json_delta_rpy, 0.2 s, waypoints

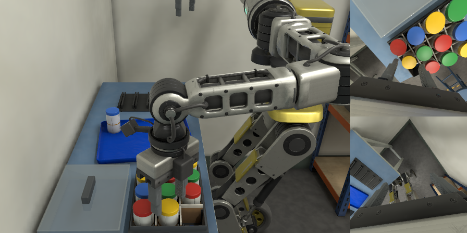R 331 -304 267, 0 0 -100, -34 -94 0, 110. L 263 591 93, 0 0 -100, -59 -81 0, 54. Base. Camera 191 1054 533, 11 -87 -48, -99 -13 1

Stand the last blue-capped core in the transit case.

{"right": {"position": {"x": 0.1, "y": 0.0, "z": -0.1}}, "left": {"position": {"x": 9.1, "y": -14.9, "z": 20.0}, "rotation": {"roll": 0.1, "pitch": 0.0, "yaw": 0.0}}, "base": {"forward": -0.2, "left": 0.0, "turn_left": 0.0}}
